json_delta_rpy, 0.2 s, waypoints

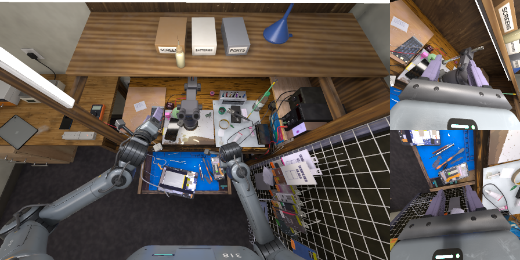R 342 -141 242, -1 0 -100, 100 -1 -1, 50. L 500 175 462, 90 -11 -43, 20 -75 62, 62. Base. Camera 216 0 1017, 36 0 -93, 1 -100 0

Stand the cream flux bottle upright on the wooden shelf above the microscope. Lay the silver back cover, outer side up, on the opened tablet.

{"right": {"position": {"x": 0.2, "y": 0.3, "z": 0.0}}, "left": {"position": {"x": -27.1, "y": 5.2, "z": -49.3}, "rotation": {"roll": -7.4, "pitch": 10.5, "yaw": 7.9}}, "base": {"forward": 0.0, "left": 0.1, "turn_left": 0.0}}
